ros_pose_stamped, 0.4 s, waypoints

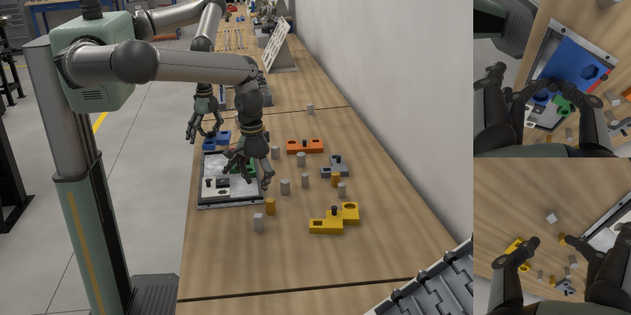R 534 -349 154, 0 1 -100, -72 69 0, 40, tips 0 -30 145, 23 102 129, 0 28 146, -23 99 133. L 357 107 122, 0 1 -100, 89 45 0, 8, tips 0 15 144, 23 -78 145, 0 -11 146, -23 -77 145. Base. Camera 591 -1497 772, -8 90 -42, 99 5 -9
right_pose: {position: {x: 0.5342, y: -0.3485, z: 0.1542}, orientation: {x: -0.391, y: 0.920, z: 0.002, w: 0.002}}
right_gripper: {position: 0.0401}
right_thumb: {thumb_x: 0.0000, thumb_y: -0.0296, thumb_z: 0.1445}
right_index: {index_x: 0.0230, index_y: 0.1024, index_z: 0.1293}
right_middle: {middle_x: 0.0000, middle_y: 0.0282, middle_z: 0.1461}
right_ring: {ring_x: -0.0230, ring_y: 0.0986, ring_z: 0.1327}
left_pose: {position: {x: 0.3567, y: 0.1074, z: 0.1216}, orientation: {x: -0.523, y: -0.852, z: -0.001, w: 0.003}}
left_gripper: {position: 0.0081}
left_thumb: {thumb_x: 0.0000, thumb_y: 0.0152, thumb_z: 0.1441}
left_index: {index_x: 0.0230, index_y: -0.0783, index_z: 0.1448}
left_middle: {middle_x: 0.0000, middle_y: -0.0106, middle_z: 0.1458}
left_ring: {ring_x: -0.0230, ring_y: -0.0774, ring_z: 0.1451}
base: {forward: 0.0000, left: 0.0000, turn_left: 0.000}

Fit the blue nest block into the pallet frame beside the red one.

right_pose: {position: {x: 0.5347, y: -0.3473, z: 0.1536}, orientation: {x: -0.394, y: 0.919, z: 0.000, w: -0.002}}
right_thumb: {thumb_x: 0.0000, thumb_y: -0.0295, thumb_z: 0.1442}
right_index: {index_x: 0.0230, index_y: 0.1018, index_z: 0.1297}
right_middle: {middle_x: 0.0000, middle_y: 0.0279, middle_z: 0.1461}
right_ring: {ring_x: -0.0230, ring_y: 0.1027, ring_z: 0.1287}
left_pose: {position: {x: 0.3450, y: 0.0988, z: 0.0916}, orientation: {x: -0.496, y: -0.868, z: 0.002, w: 0.003}}
left_gripper: {position: 0.0000}
left_thumb: {thumb_x: 0.0000, thumb_y: -0.0091, thumb_z: 0.1315}
left_index: {index_x: 0.0230, index_y: -0.0792, index_z: 0.1446}
left_middle: {middle_x: 0.0000, middle_y: 0.0244, middle_z: 0.1238}
left_ring: {ring_x: -0.0230, ring_y: -0.0781, ring_z: 0.1449}
base: {forward: -0.0006, left: -0.0002, turn_left: 0.000}
